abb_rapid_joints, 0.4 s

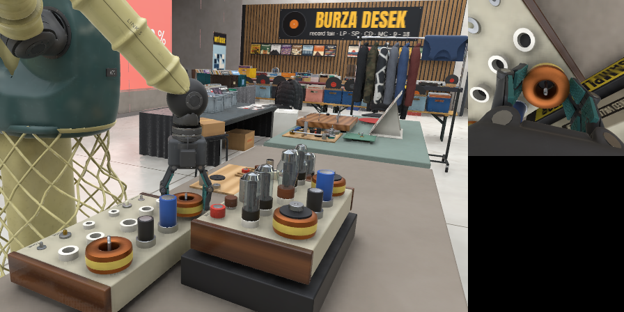R joints 130 48 17 113 -77 -44 -73, 642 -402 98, 0 0 -100, 90 43 0, 75. Torso joints 723. Base. Camera 941 -1129 409, -25 94 -25, 96 27 4
MoveAbsJ [129.5,48.1,16.8,112.8,-76.8,-44.1,-73.2], vmax, fine, tool0;
g_MoveTo 74.6;
Set_torso [723.0];
Set_base [0.0,0.0,0.0];

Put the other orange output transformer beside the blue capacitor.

MoveAbsJ [129.2,47.9,16.7,112.7,-77.1,-43.7,-72.9], vmax, fine, tool0;
g_MoveTo 64.9;
Set_base [0.1,0.0,0.0];
